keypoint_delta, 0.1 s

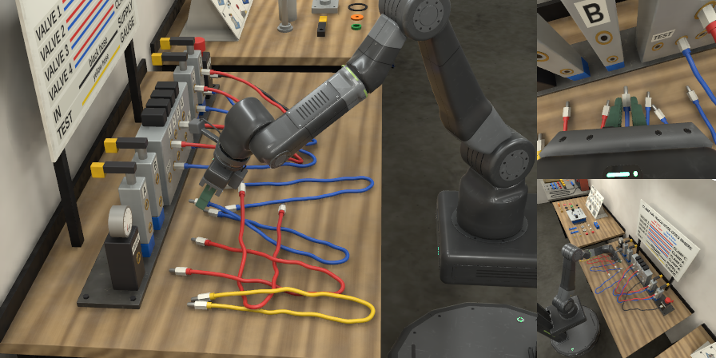R -177 950 1397, -48 87 15, 30 0 95, 15. Base. Camera 1025, -3 54 84, 100 5 0

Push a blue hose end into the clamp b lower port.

R481492508505502497491502470 B500500500
